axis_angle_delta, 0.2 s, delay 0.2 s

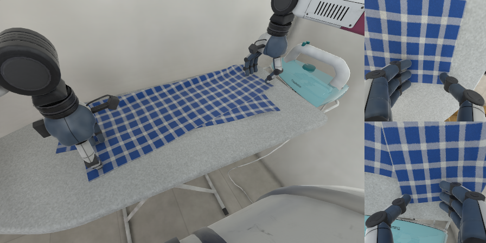R 605 -501 913, 1 -1 -100, 98 19 1, 55, tips 0 -37 145, 23 35 147, 0 35 146, -23 35 147. L 497 84 909, 0 0 -100, -99 -14 0, 54, tips 0 37 145, 23 -34 147, 0 -35 147, -23 -35 146. Camera 216 -30 1262, 61 -26 -75, -38 -92 0

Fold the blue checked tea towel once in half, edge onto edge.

right position: -0.1 0.0 -1.4; rotation: 0.49 0.87 0.00 0.7; gripper: 5.4; thumb: 0.0 0.0 0.0; index: 0.0 0.0 0.0; middle: 0.0 0.0 0.1; ring: 0.0 0.1 0.0
left position: 0.0 0.0 -1.0; gripper: 5.4; thumb: 0.0 0.0 0.0; index: 0.0 0.0 0.0; middle: 0.0 0.0 0.0; ring: 0.0 -0.1 0.0
